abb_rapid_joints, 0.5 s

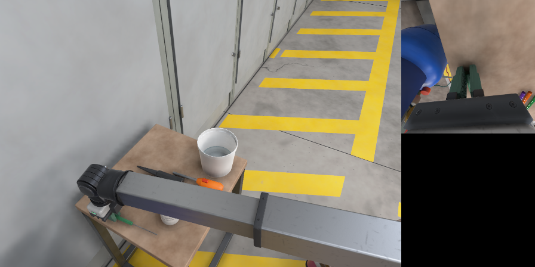R joints -55 83 318 321 0 -83 4, 604 963 589, -1 0 -100, 78 -63 -1, 10. Camera 112 780 1371, 69 -16 -71, -26 -97 -3
MoveAbsJ [-55.3,82.9,317.6,320.8,0.4,-83.0,4.0], vmax, fine, tool0;
g_MoveTo 10.3;

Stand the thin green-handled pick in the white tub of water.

MoveAbsJ [-55.0,85.4,312.0,315.1,0.4,-85.5,3.6], vmax, fine, tool0;
g_MoveTo 0.0;
